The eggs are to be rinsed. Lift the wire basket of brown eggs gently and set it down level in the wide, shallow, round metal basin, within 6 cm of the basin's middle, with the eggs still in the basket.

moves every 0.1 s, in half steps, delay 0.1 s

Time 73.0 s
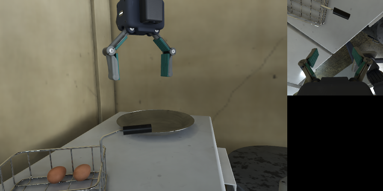C509 R501502336500600500588500548096e571429316

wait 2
R500502502500500502500
R502504504498500504500
R503506506499502506500
R503508508497502506500
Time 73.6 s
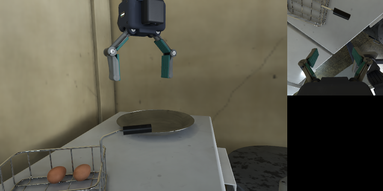C509 R501502337498600499588502547096e571429316

R503510508497502508496
R505514510497502512500
R505516512496502515495
R506516515496502515500
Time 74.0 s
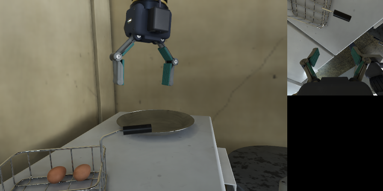C509 R502505339490599497588510546091e574429315

R506518519496504515495
R506520519494504517500
R508520519494504521495
R510520519494504521500
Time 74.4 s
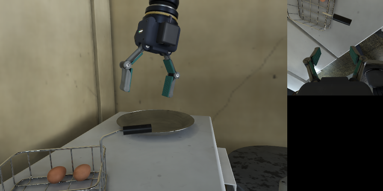C509 R503509343477597493587523543083e578429315

R512520523492504521495
R513520525492504523500
R513522525492504523495
R515522525492504523500
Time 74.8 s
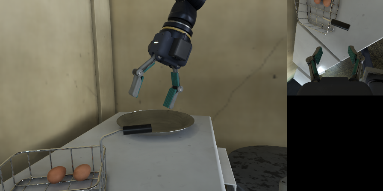C509 R506514348461591489583541538075e581428314

R515522525492506523495
R515522525493506525500
R515520525493504525495
R513520525493504525500
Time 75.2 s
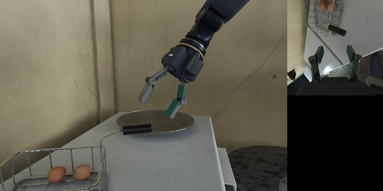C509 R509519353444581485575558532067e581429315

R512520523493504527500
R514518521493506527500
R512516519493506525500
R510518517493504525500
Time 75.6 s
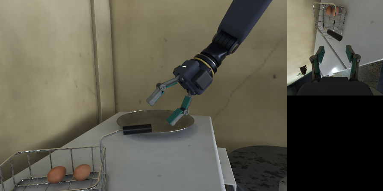C509 R512523358428567483563574525064e575429321

R510518515493504527500
R509516513493506525500
R505516513493504525500
R503516510491504525500
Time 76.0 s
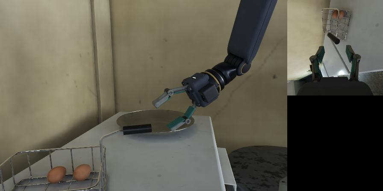C509 R514527361416551483548586518064e566432332

R503514506490504523500
R502514504492504523500
R500514502492504523500
R496512500494506521500
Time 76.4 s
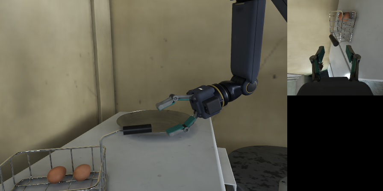C509 R515530363407533483532594511064e558440347

R494510499494504521500e475540549
R494508497494504519500
R494508497494504517500
R494508497494502517500
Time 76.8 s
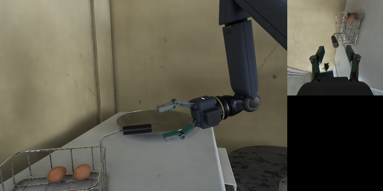C509 R513532363403518486517598506064e553449358

R493510495496502515500
R493508495495502513500
R493506495495502513500e501528528
R494506497497502510500e509524527
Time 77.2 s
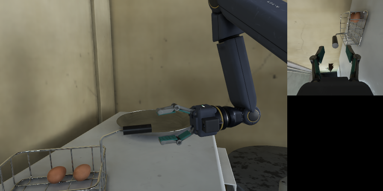C509 R512534361401506486506600502064e551457366

R496504498497502508500e510518521
R498502498e512512515
R500502498498500502500e513506511
R500502500500500502500e511504507
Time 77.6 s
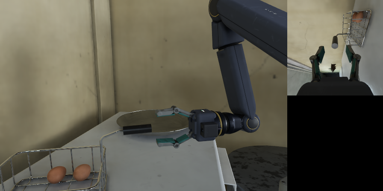C509 R511535361401501488501600500064e553461371

hold
hold
R496500500500500500496
R492500499500500500493
